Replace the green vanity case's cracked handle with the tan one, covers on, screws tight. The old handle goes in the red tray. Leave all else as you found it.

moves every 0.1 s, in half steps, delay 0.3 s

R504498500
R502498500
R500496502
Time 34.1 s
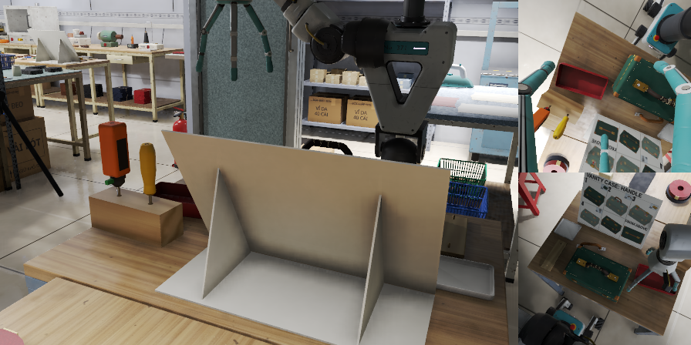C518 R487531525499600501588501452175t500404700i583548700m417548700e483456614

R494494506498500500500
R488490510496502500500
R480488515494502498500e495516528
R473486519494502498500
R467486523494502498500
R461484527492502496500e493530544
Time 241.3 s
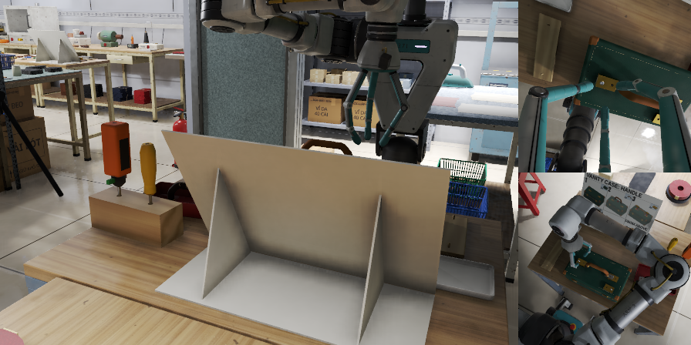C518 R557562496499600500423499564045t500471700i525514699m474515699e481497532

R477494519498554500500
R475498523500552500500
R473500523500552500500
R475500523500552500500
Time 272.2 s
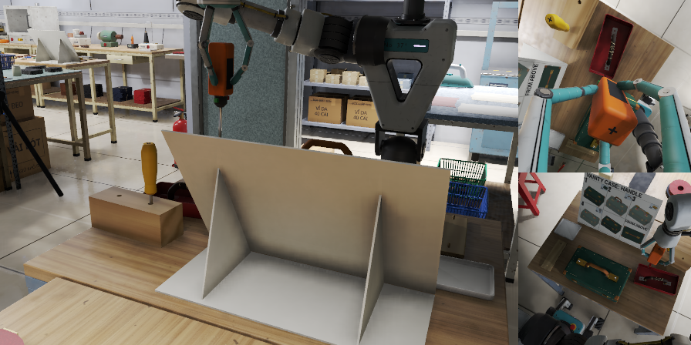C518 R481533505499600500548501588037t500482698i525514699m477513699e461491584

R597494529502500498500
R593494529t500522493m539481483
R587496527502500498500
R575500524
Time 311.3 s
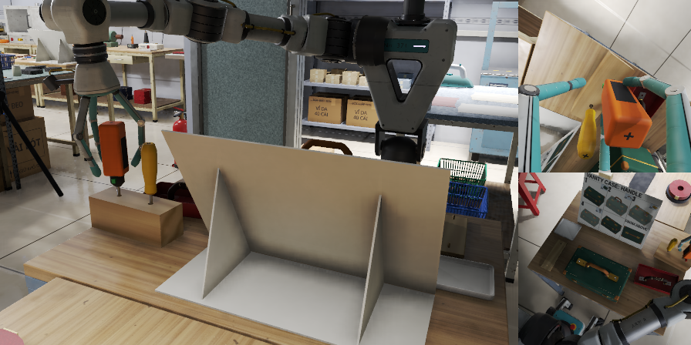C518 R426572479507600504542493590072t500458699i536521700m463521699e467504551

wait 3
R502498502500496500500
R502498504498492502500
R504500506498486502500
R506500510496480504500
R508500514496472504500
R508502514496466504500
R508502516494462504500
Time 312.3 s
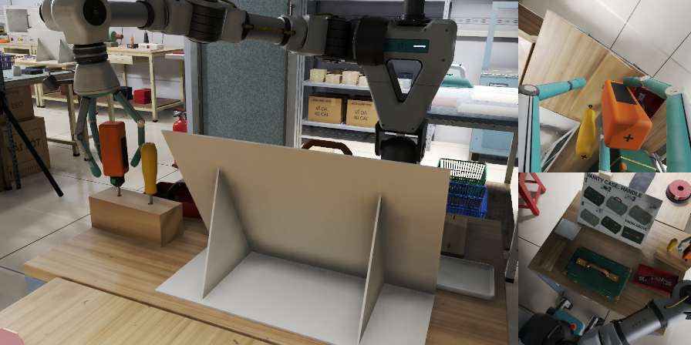C518 R426572479507600504539494592072t500458699i536521700m463521699e467504551

R506504516494460504500
R505504518494460504500
R508504516494460504500
R508502516494460506500
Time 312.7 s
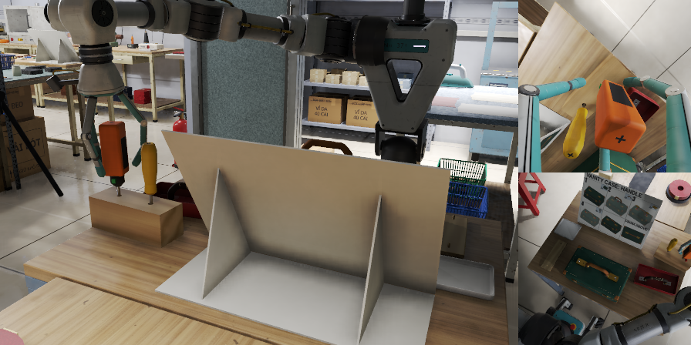C518 R426573481504600502524497597072t500458699i536521700m463521699e465503556

R508504516494460506500
R504506512496460504500
R500510508498460502500
R496514506500460500500
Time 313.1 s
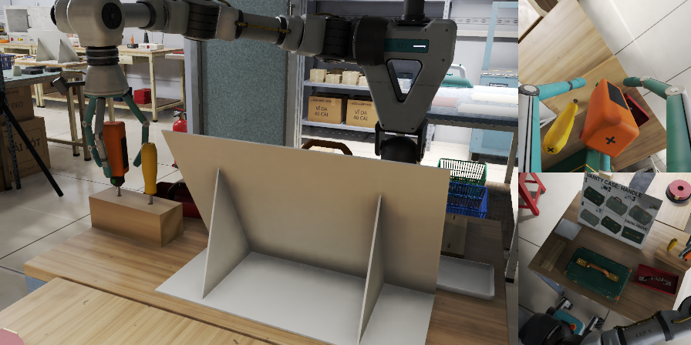C518 R426574483501600500502500600072t500458699i536521700m463521699e462503563

R494516504500458500500
R492516504500458500500
R490514504500460500500e502510490
R492514502500464500500e502508488
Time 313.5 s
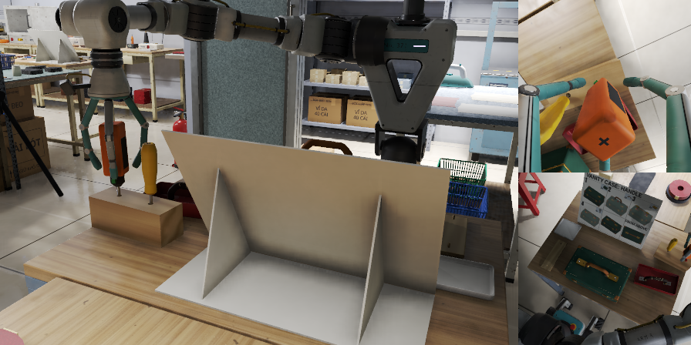C518 R425576484500600498480502598072t500458699i536521700m463521699e461504566

R494512502500468500500
R498508502500476500500
R500504502500484500500
R502500502500490500500
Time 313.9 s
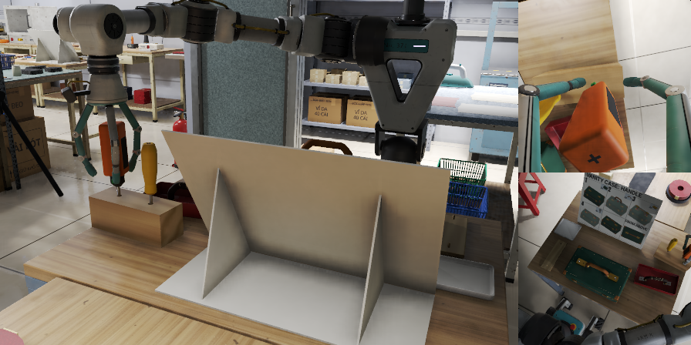C518 R422579484501600498457502590072t500458699i536521700m463521699e461505565

hold
hold
hold
hold
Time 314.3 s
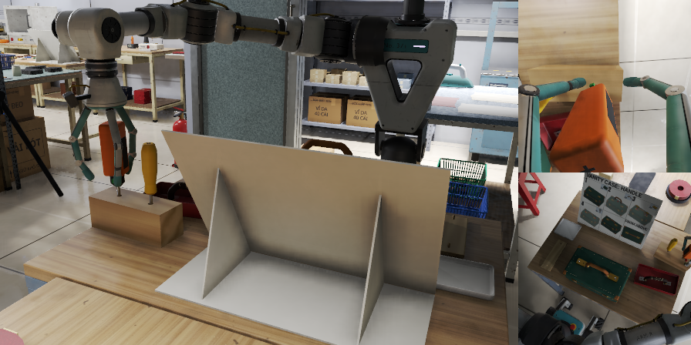C518 R422581484501600499449502586072t500458699i536521700m463521699e461506565

hold
R502498500
R502496498
R500496494
hold
R502496494
R502496494
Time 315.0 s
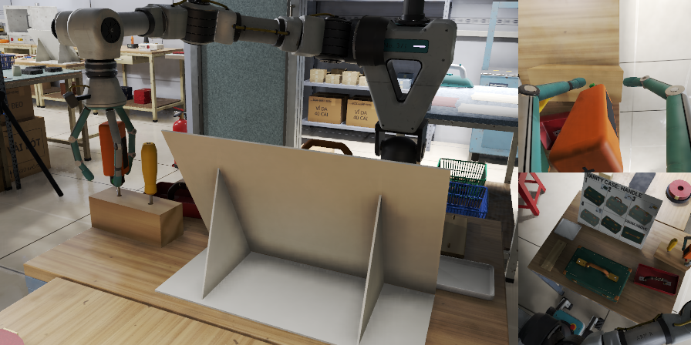C518 R421581484501600499448502586072t500458699i536521700m463521699e461506564

R502496494
R502496494
R506496496
R508496496
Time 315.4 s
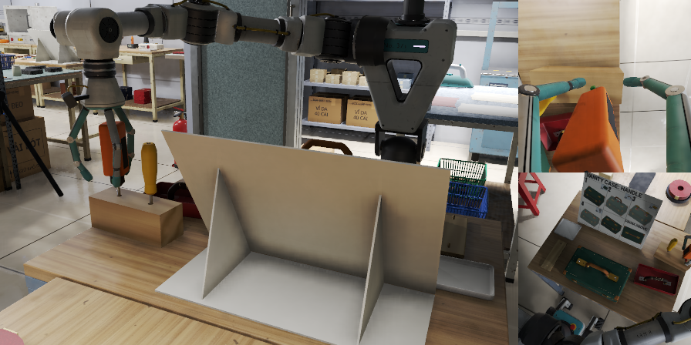C518 R421580483501600499448502586072t500458699i536521700m463521699e462506563

R510496496
R510496496
R510496496
R508496496m501499500
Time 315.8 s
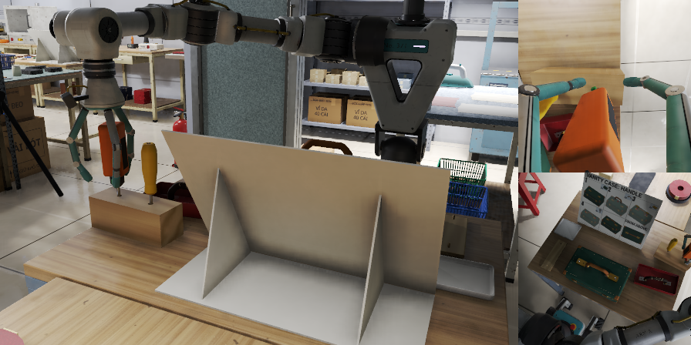C518 R422580482501600499448502586072t500458699i536521700m463522699e462506562

R508496496
R508496496m501498500
R510498496
R510498496m502497500
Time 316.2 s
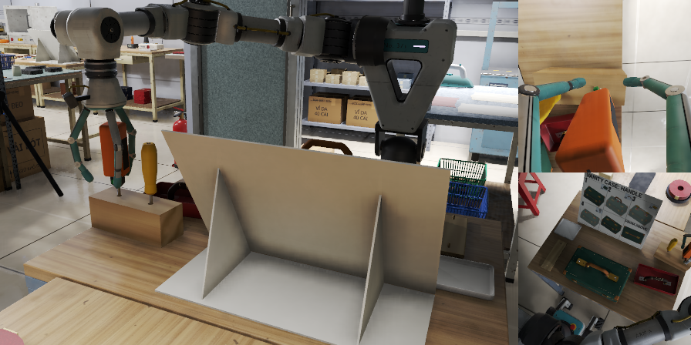C518 R422580481501600499448502586073t500458699i536521700m462523699e462506562

R508498496
R504498494m503496500
R502498494
R500498494m504495500
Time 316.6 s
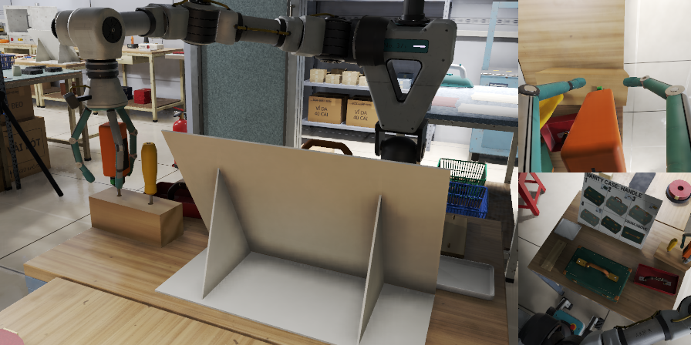C518 R423580480501600499448502586073t500458699i536521700m462523700e462506562

R500498492
Rm506494499
hold
Rm502499499
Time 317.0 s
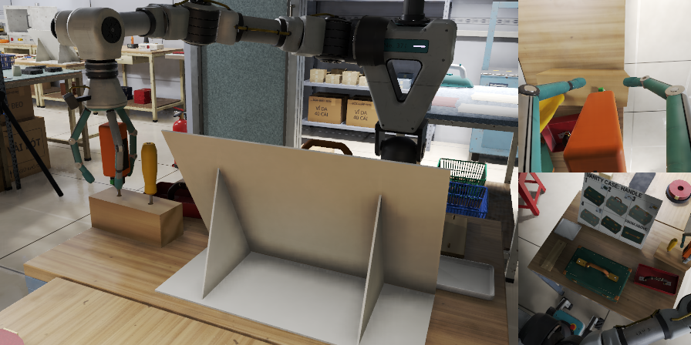C518 R423580480501600499448502586074t500458699i536521700m461523700e463506560

Rm502499500
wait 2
Rm502499500
Rt500497500i503502500m499500500
R506496504t500494500i505503500m496503500
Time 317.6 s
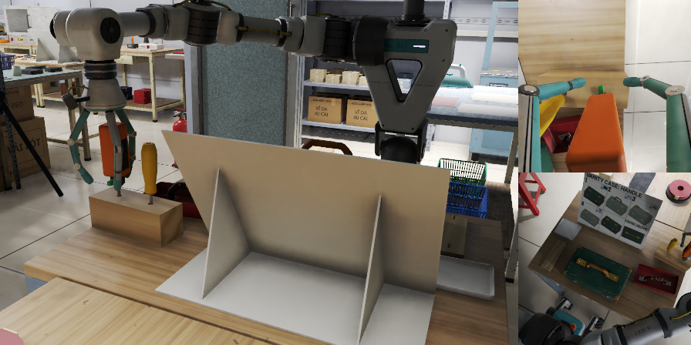C518 R423580479501600499448502586071t500458699i536521700m463521700e463506559

R510494508t500495500m495503500
R514488514
R517478519
R516460514
R514442510
R510426504
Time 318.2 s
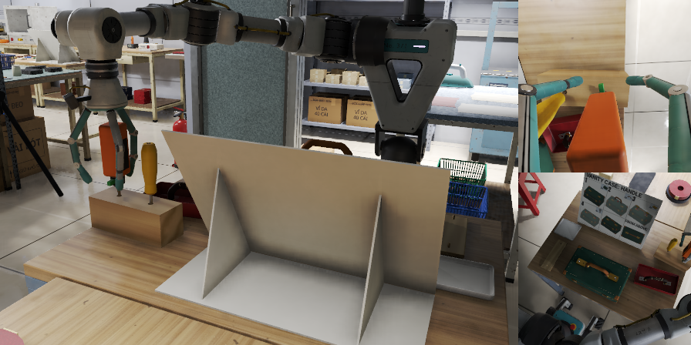C518 R424580480501600499448502586082t500452699i541524699m459523700e462506562

R508416502
R506412502
R506410502
R504410502
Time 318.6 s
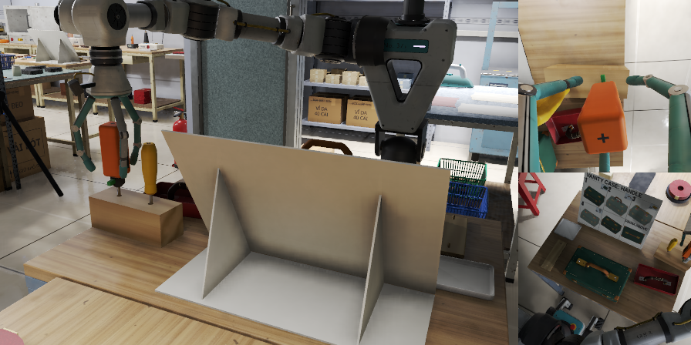C518 R425571481501600498448502586082t500452699i541524699m458524700e462502564

R504408500
R504408500
R504410502t500497500i503501500m498502500
R506416506t500492500i507504500m493504500
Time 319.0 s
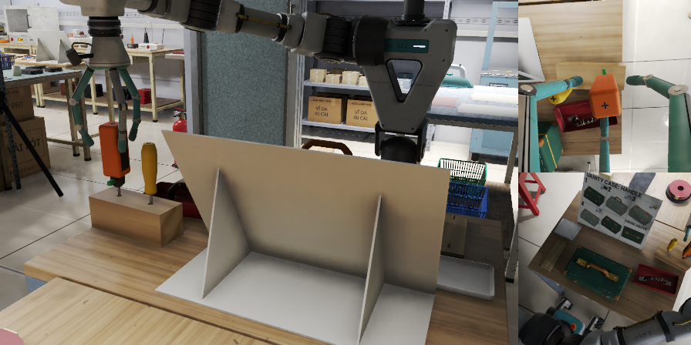C518 R426560481501600498448502586082t500452699i541524699m458524700e463497563

R512424514t500487500i512507500m489507500
R525442531t500484500i514509500m486508500e499476528
R537460549t500483500i515509500m485509500e486484558
R546474563t500483500i515509500m484509500e480490577
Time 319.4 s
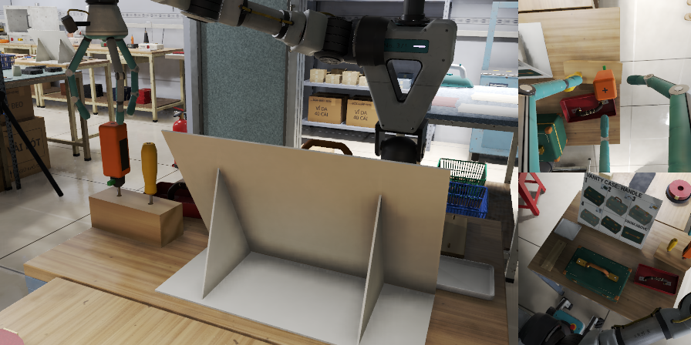C518 R426546481501600498448502586088t500449699i544525700m456525700e466492560

R550480570t500483500i515509500m484509500
R552484570t500483500i515509500m485509500
R552486570t500484500i515509499m485509499
R550486568t500487500i511506500m489506500
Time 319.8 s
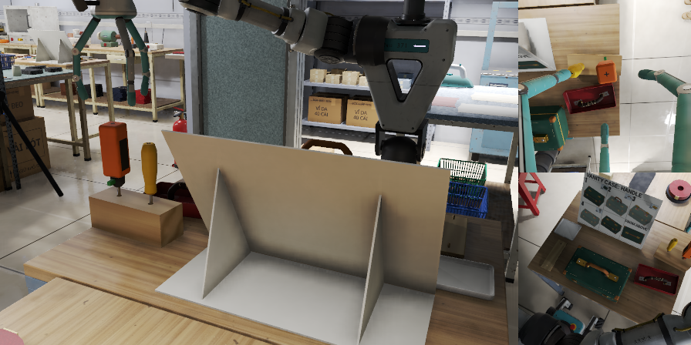C518 R431538488500600498448502586137t500425700i565538700m435537700e464488571

R546486565t500493500i506503500m494503500
R542488557
R537488547
R529490535
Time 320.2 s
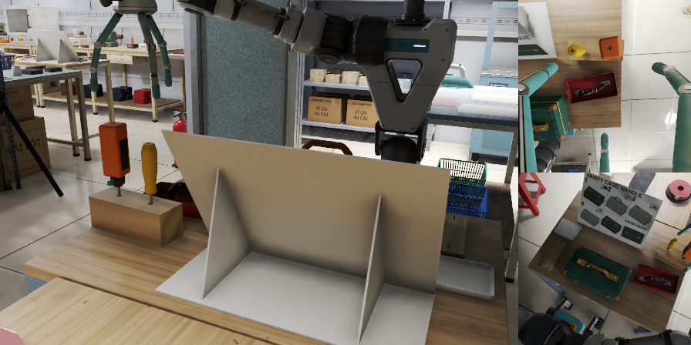C518 R437536498500600498448502586175t500406700i582547699m418547699e462488581

R521492525
hold
hold
hold
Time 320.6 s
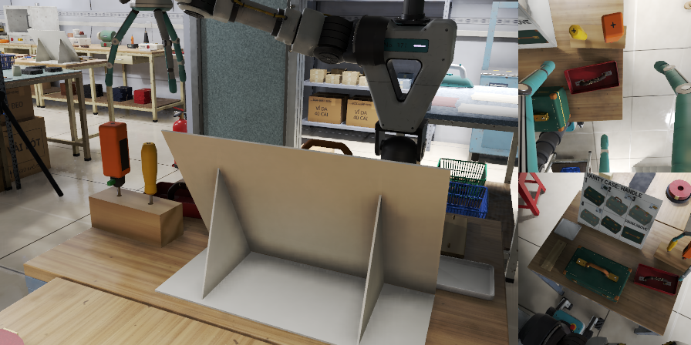C518 R443535506501600498448502586175t500403700i583548700m416548700e460490590

R504498502
hold
hold
hold
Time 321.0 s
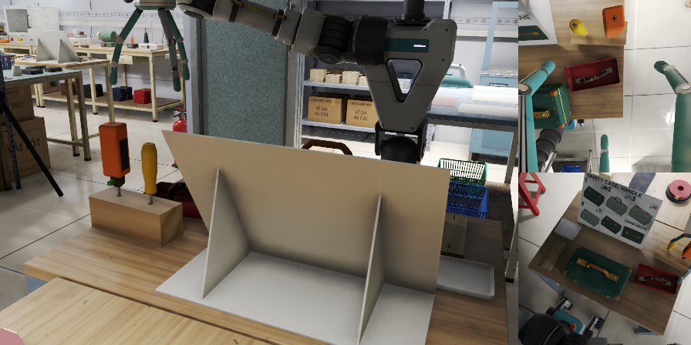C518 R444535507501600498448502586175t500403700i583548700m416548700e460490590

hold
hold
hold
R502498500
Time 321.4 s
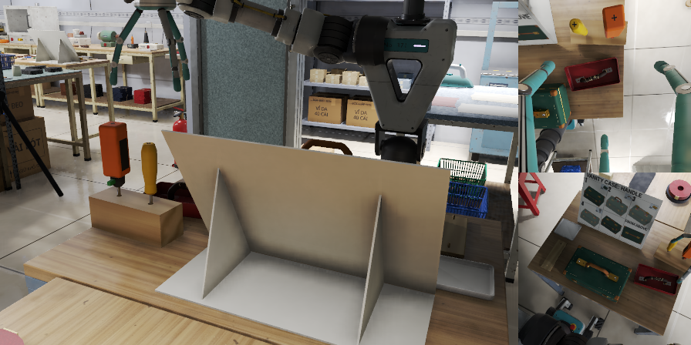C518 R444535507501600499448502586175t500403700i583548700m416548700e460490590

hold
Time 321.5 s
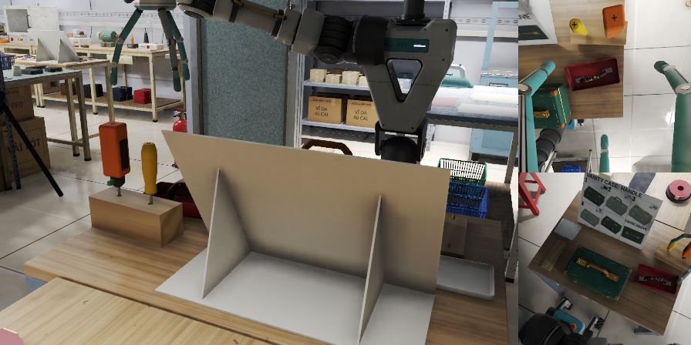C518 R444535507501600499448502586175t500403700i583548700m416548700e460490590

hold
hold
R504496500
done
